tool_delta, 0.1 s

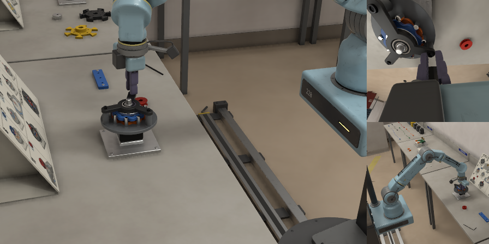R -101 627 1256, -1 100 0, -41 0 91, 14. Base. Camera 743, 1 49 87, 100 -2 0

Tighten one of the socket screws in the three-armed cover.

R498500500500500464500 B500500500
